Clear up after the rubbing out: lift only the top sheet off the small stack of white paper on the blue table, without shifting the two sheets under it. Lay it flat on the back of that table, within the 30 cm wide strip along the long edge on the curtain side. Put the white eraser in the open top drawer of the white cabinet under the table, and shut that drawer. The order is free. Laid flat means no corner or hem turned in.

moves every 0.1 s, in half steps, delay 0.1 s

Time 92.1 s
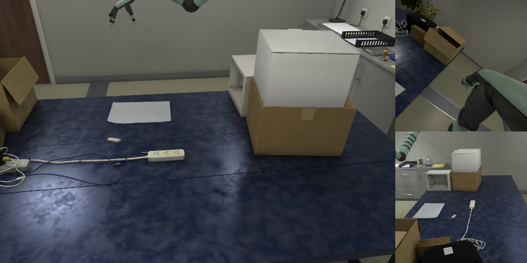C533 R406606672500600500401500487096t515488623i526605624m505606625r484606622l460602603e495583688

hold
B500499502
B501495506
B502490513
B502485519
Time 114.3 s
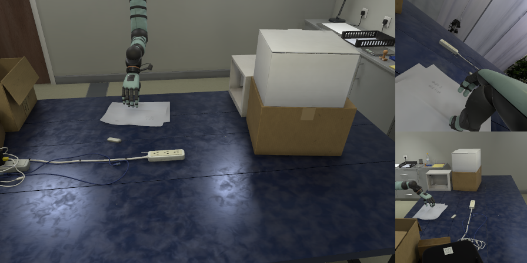C533 R429680590501600491498491400053t514513625i524581625m505581626r486581622l465582610e420635704

R498522497506502499500t501496500i500504500m500504500r500504500l500502500
R495520496506504499500t500499500i500501500m500501500r500501500
R495522496505504501500t500495500i500504500m500504500r500504500l499504500
R498522497505504501500t500498500i500501500m500501500r500501500l500502500
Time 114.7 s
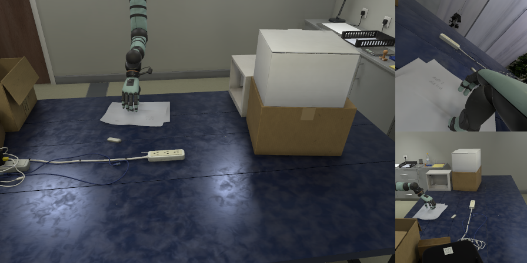C533 R428685589500600496496496400059t515510625i524584625m505584626r486584622l464583609e421633701

R499518498504502500500t500495500i500504500m500504500r500504500l500502500
R499514498t500494500i501506500m500506500r499506500l499503500
R498516501t500490500i501510500m500510500r499510500l499506499
R500514500t500489500i501511500m500511500r499511500l498508497
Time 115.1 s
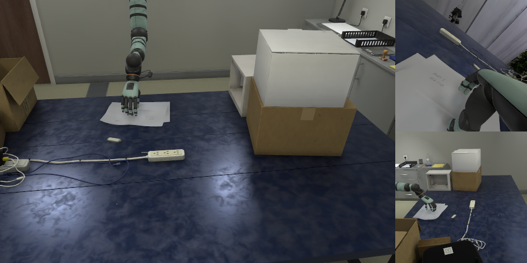C533 R428690589500600499494499400071t515504625i524590625m505590626r485590622l463588609e421632699

R500512500500502500500t500489499i501509500m500511499r499511500l498510496
R500512500t500490498i501509499m500511499r499509500
Ri501507499m500508500r499507500
Rt500495499l499505497
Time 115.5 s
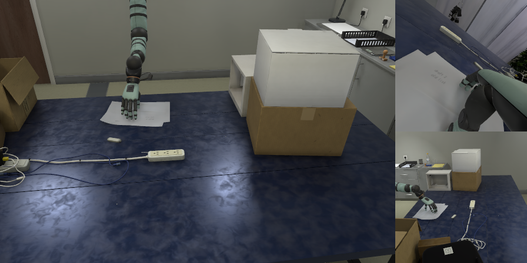C533 R428692589500600499493499400094t515492624i525601625m505601625r484602622l461597606e421632699

Rm500504501
Rm500502500
hold
Rt500501500i500499500m500500499l500499500
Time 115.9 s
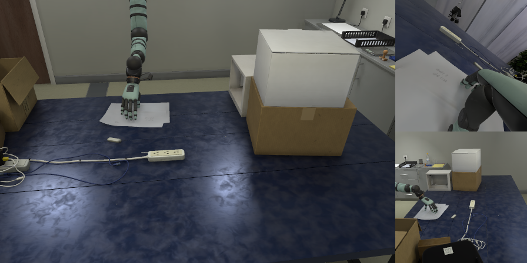C533 R428692589500600499493499400096t515487623i526606624m505607625r484606622l461599605e421632699

R501504506t500504501i500496501m500495500r500496500
R502502511502498499500t500505501i499495501m500494500r500495500
R502502515t500507502i499494501l500501500
R501504518t500506501m500494501r500496500
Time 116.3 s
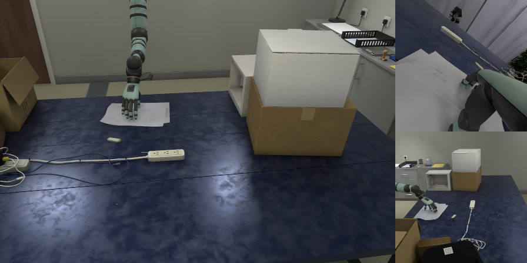C533 R428692590500600499494499400096t515491624i526601625m505605625r484602622l462595607e421632700

R503504517501498502500t500506501i500495500m500493501r500496500l500499500
R503504517l500499501
R504504514m500495500r500497500
Rt500502500m500499500r500496500l500498501
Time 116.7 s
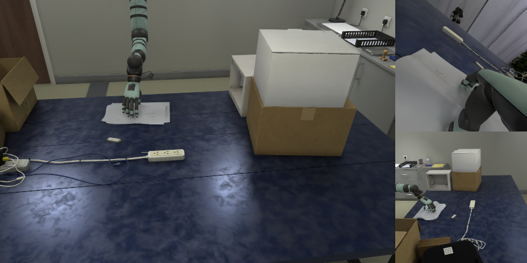C533 R428692593500600499495499400085t515497625i525595626m505600625r485598622l462595607e421634703

Rt501507501i500497501m500498500r500495500l501497501
R499504503t501511501i500495501m500497500
hold
Rr500499500
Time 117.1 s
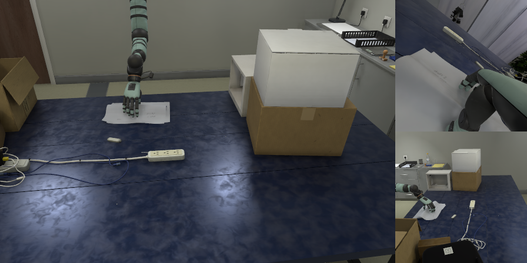C533 R428692594500600499495499400080t515500625i525593626m505598625r485593622l463592608e421634703

Ri500498500m500498501r500498500l500499501
Rt500504500m500499500l500498501
R499506503t501505500i500498500m500498500
R501506509t501507500i500498500r500499500
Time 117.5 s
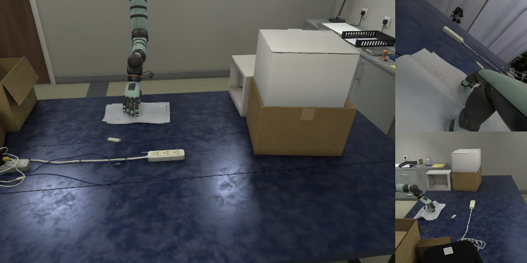C533 R428692594500600499495499400075t515503625i524591626m505596625r485591622l463591608e421634703

R501506513i500497500m500497500r500498500l500499500
R502506515t500507500i500496500m500497500l500498501
R502506515t500506500i500496500m500496500r500497500l501498501
R502506515t501505499i500495499m500496500r500496500l501497501
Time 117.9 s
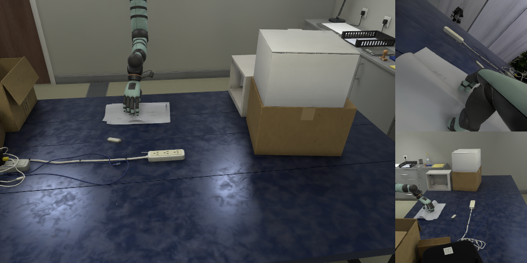C533 R429692596500600500495500400065t514510625i524588626m505593625r485589622l463589609e421635705

R501506513t501504499i500495499m500495500r500495500l501495500
Ri500496500m500495500r501494500l501494500
Ri500496500m500494500r501493500l501494499
Rr501494500l501495500
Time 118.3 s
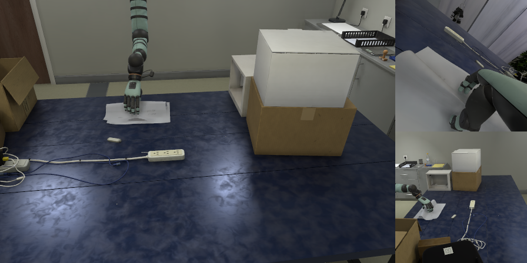C533 R429692597500600499495499400056t515515624i524583626m505589625r486583622l465582610e421636707

Rt500499501
Rt500498500m500497500r500497500l500498500
Rl500498500
Ri500499500m500498500r500498500
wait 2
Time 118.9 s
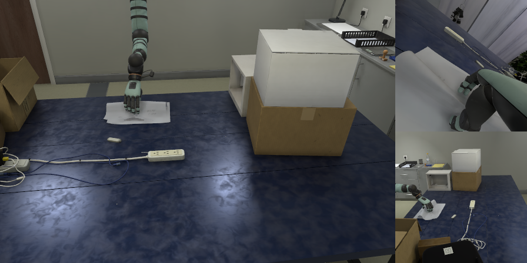C533 R429692597500600499495499400053t514514624i524580625m505585625r487577622l466577609e421636707

R501506506m500498500
R502506511t501500501m500499500r500504500l499503500
R502506515500500500500m500496500
R500506516t501502500i500499500m500499500r500501500l500501500
R501506518t501506500i500496500m500498500r500497500l501497500
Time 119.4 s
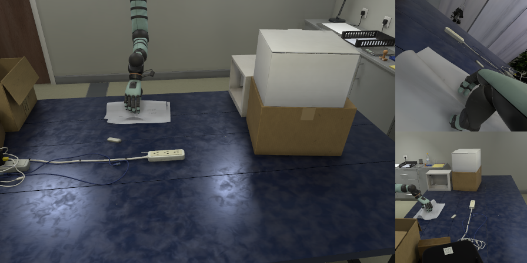C533 R429692599500600499495499400050t515516624i524580625m505583625r486580622l465580610e421637709

R501506518t501509499i499493500m500498500r500496500
R501506513t500508499m500497500r500496500l501497500
Ri500495500m500497500r500496499l501497500
Rt500498501i500498500r500496499l501496500
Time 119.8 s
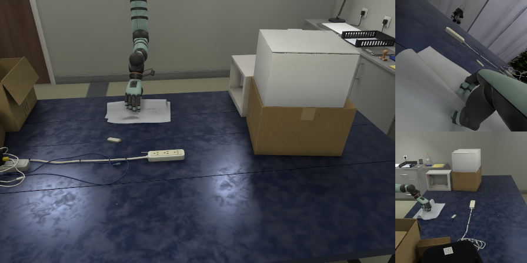C533 R429692601500600499495499400038t515525623i523576626m505580625r487575622l466575610e421638712

R500506504t500495501r500497500
Rt500496501m500499500r500497500l501497500
Ri500499500m500499500
hold
Ri500499500m500499500
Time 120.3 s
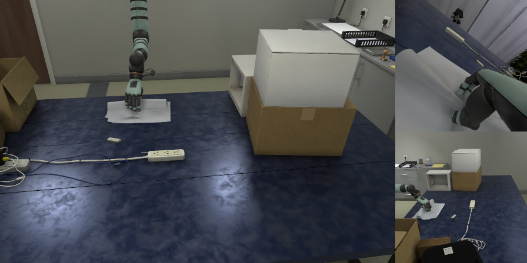C533 R429692601500600499495499400037t515524624i523574626m505578625r487571621l467571610e421638712

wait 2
R500504504m500499500r500501500l500501500
R500500504t500498501i500498500
R500496504i500497500m500495500
R501488502t500501500i500496500r500498500l500499500
R502480499t500504500i500495500m500495500r500497500l501497500
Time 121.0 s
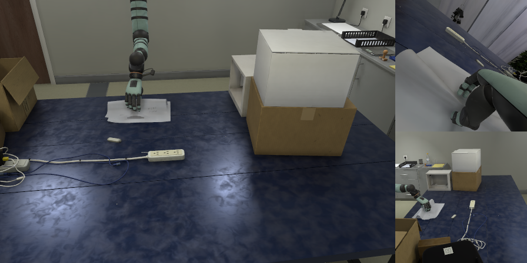C533 R429692602500600499495499400038t515522625i523573626m505576625r487572621l467572610e421638712

R501476497t500505500i499495500m500495500r500495500l501495500
R499472498t500505500i499494500m500495500r500495500l501495500
R500464500t500505500i499494500m500495500r500495500l501495500
R500458500t500505500m500495500r500495500l501496500
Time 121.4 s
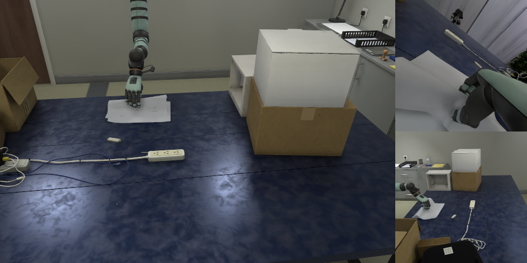C533 R429687602500600499495499400027t515526625i522567626m505570625r487567621l468567610e421638712

R501454497499500498500t500505500i500495500m500495500r500495500l501495500
R500452493493496500500t500504500m500495500
R502452487487492501500t500503500m500495500
R503452485484490500500t500503499i500497499m500499500r500497500l501497500
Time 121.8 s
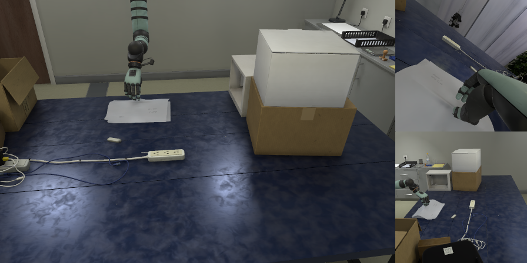C533 R429676601500600496496496400015t515532625i522561626m505564625r488561621l469562610e421638711

R502450483483488498500t500508498i500495499m500499500r501494500l501495500
R502450483483488498500t500501500i500501500m500499500r500500501l500501500
R502450483483490498500i500502500m500498500r500502500
R502450483483490498500l499503500
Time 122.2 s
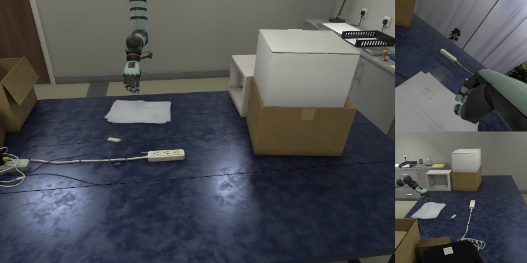C533 R430665597501599484505483401007t515537623i521557625m505561625r488557622l470558610e419638712

R502452483483490498500
R501460486486492499500t500499500
R501472490490494499500
R501486495495496499500
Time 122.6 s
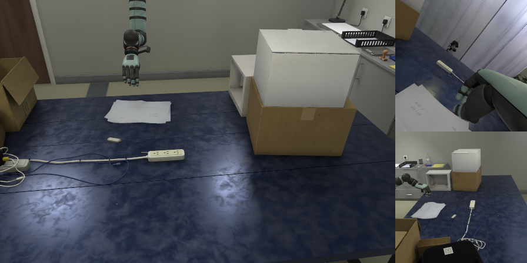C533 R430655593503596472511471405010t515534624i522560625m505560625r488560622l469561610e417638711

hold
R500500500
hold
Rt500498500i500502500m500502500r500502500l500502500
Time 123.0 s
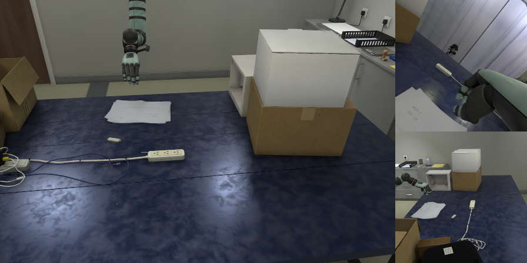C533 R431653592504595469513469406011t515534624i522560625m505560625r488560622l469561610e417638711

Rt500495500i500505500m500505500r500505500l499505500
Rt500491500i501508500m500508500r499507500l498508500
Rt500489500i501510500m500508500r499507500l498509500
Rt500488500i501511500m500509500r499508500l498510500
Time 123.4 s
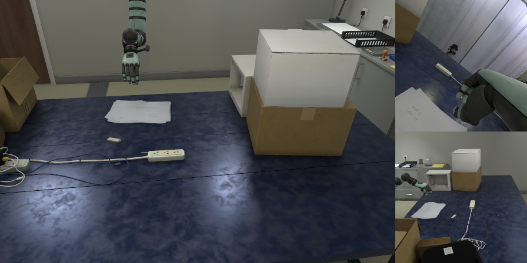C533 R431653592504595469513469406020t515530624i522564625m505564625r488565622l468566610e416638711

Rt500489500i501511500m500509500r499509500l498510500
Rt500489500i501511500m500510500r499509500l498509500
Rt500489500i501511500m500511500r499510500l498511500
Rt500488500i501511500m500512500r499512500l498510499
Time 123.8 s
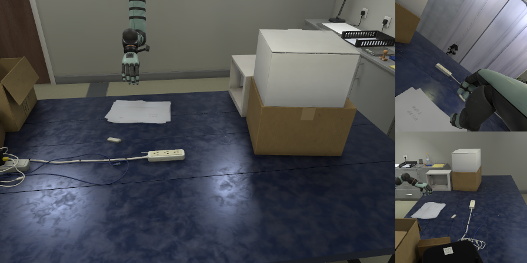C533 R431653592504595469513469406046t515516624i523578625m505576625r487575622l465578610e416638711

Rt500488500i501511500m500512500r499513501l498510498
R501508502503502501500t500490500i501511500m500514500r499513500l498509497
R500526504505504501500t500489500i501508500m500513500r499512499l498509497
R502540508510506501500t501491500i501508501m500513500r499511499l498509496
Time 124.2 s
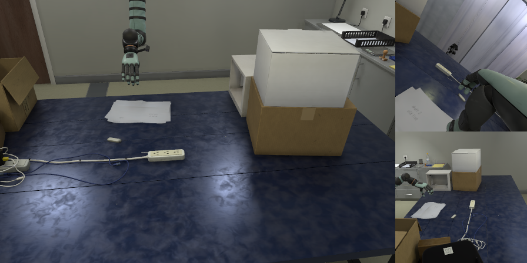C533 R430654592504595470512470405074t515502624i525592625m505591625r485590622l463591608e417638711

R502548511512508500500t501492499i501510499m500511500r499512500l498508496
R502554511512510500500t500493499i501508499
R503556512513510499500
R502554511514508501500
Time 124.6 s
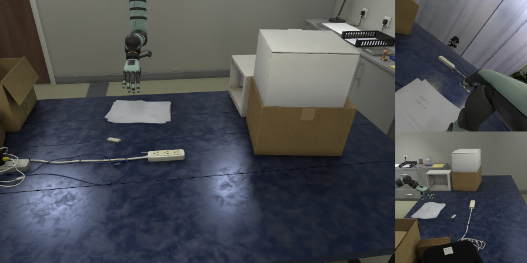C533 R431664594502597478507478403096t515491624i526602625m505606625r484605622l461599605e419639713

R501552509513508502500t500499500
R502554511513510502500
R503554512514510501500
R502552511512508500500
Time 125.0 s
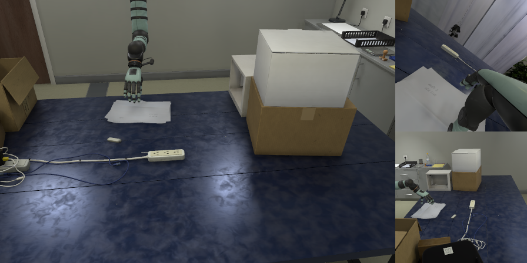C533 R431676597501599488500488401096t515488623i526605625m505606625r484606622l461600604e421638712

R501552509512508500500
R501546509512508500500
R500530504507504500500
R499520503503502501500
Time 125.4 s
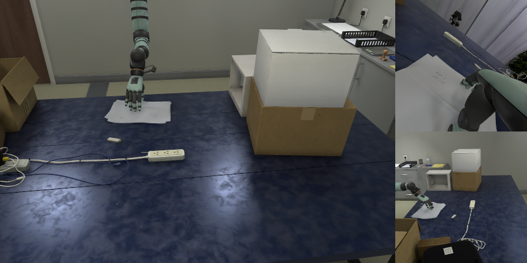C533 R431688600500600498493498400096t515488623i526605625m505606625r484606622l461600604e422638710

R499514503
R500512500
R500512500
R500508500
